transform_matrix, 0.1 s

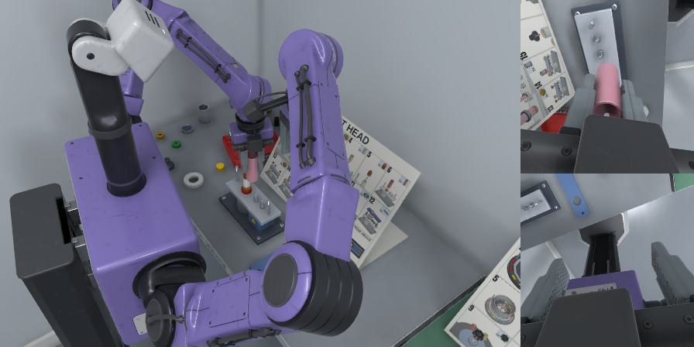R 341 -110 444, 0 0 -100, 0 -100 0, 94. L 353 146 219, 0 0 -100, -99 17 0, 28. Base. Camera 24 -636 1014, 29 65 -70, 91 -41 0
right matrix: 1.000 0.002 0.002 0.341 0.002 -1.000 0.002 -0.110 0.002 -0.002 -1.000 0.444; gripper: 0.094
left matrix: -0.171 -0.985 0.003 0.353 -0.985 0.171 -0.003 0.146 0.003 -0.004 -1.000 0.219; gripper: 0.028
base: 0.000 0.000 0.000

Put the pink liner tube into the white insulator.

right matrix: 1.000 0.002 0.002 0.341 0.002 -1.000 0.001 -0.110 0.002 -0.001 -1.000 0.444
left matrix: 0.029 -1.000 -0.004 0.356 -1.000 -0.029 0.000 0.191 0.000 0.004 -1.000 0.221; gripper: 0.001
